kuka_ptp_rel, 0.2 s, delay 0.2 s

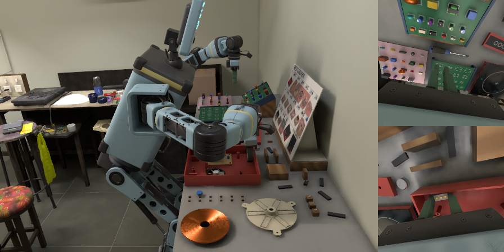R joints 117 55 -92 123 88 -76 67, 435 -193 34, 4 20 -98, 2 -98 -20, 31. L joints 131 74 -77 117 104 -109 44, 408 379 197, -1 0 -100, -2 -100 0, 12. Torso joints 359. Base. Camera 318 -1349 673, -10 91 -39, 99 8 -7

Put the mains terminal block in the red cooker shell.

R: PTP_REL {A1 2.83, A2 -3.81, A3 -1.92, A4 -1.11, A5 0.42, A6 -4.81, A7 2.91}
R: GRIP(0.0)
L: PTP_REL {A1 0.13, A2 -0.06, A3 0.10, A4 0.00, A5 0.10, A6 -0.14, A7 0.10}
SET_torso({t1 -0.8})
